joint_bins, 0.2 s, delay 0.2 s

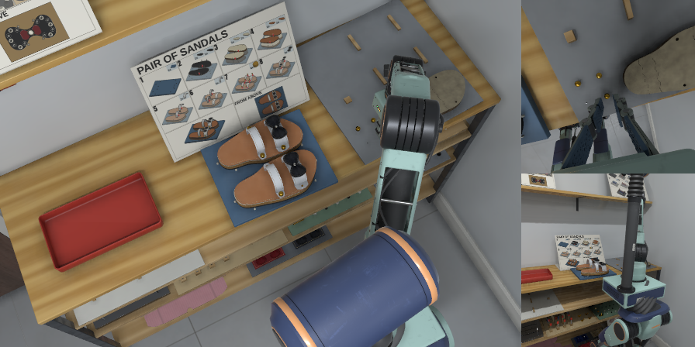R joints 32 28 -5 109 3 43 -38, 400 -278 47, 0 -1 -100, -3 -100 1, 24. Torso joints 304. Base. Camera -124 277 1428, 38 -13 -92, -44 -90 -5

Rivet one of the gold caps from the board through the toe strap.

128 130 128 129 128 125 128 44 128 128 128 128
